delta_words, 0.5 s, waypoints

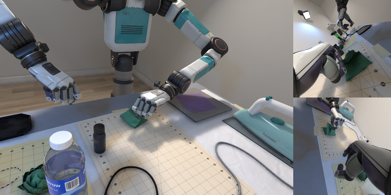R -229 307 490, 0 100 -1, 98 0 -21, 13, tips 17 26 104, 17 70 105, 7 36 87, -9 31 78, -18 32 70. L 4 379 546, -38 85 -36, 62 52 58, 0, tips 17 -40 102, 20 -53 103, 7 -33 70, -8 -28 64, -17 -31 57. Camera 407, 4 47 88, 100 -9 0

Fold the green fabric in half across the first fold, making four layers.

R right 0 open 1t500500500i500500500m499500500r500501498l500500501 L right 7 down 15 away 6 tipaway 1 tipright 1t504480486i505518484m500500500r500500498l501500501
